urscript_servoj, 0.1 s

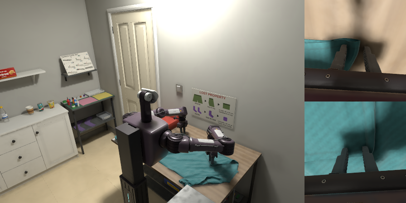R joints 82 51 -96 97 -79 -6 173, 475 -252 25, 0 0 -100, -61 -79 0, 27. L joints 84 -3 -144 15 -60 52 35, 678 183 19, 0 -7 -100, 100 -1 0, 33. Torso joints 696. Base. Camera -697 -884 1100, 63 68 -39, 71 -70 -7
servoj([1.4375, 0.8972, -1.6738, 1.7005, -1.3745, -0.1115, 3.0205]) # right
rq_move(192) # right
servoj([1.4718, -0.0498, -2.5098, 0.2585, -1.0409, 0.8989, 0.6102]) # left
rq_move(179) # left
set_torso([0.696])
set_base([0.000, 0.000, 0.0000])

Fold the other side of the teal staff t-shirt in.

servoj([1.4366, 0.8961, -1.6739, 1.6981, -1.3737, -0.1111, 3.0191]) # right
servoj([1.4672, -0.0491, -2.5050, 0.2567, -1.0365, 0.8949, 0.6109]) # left
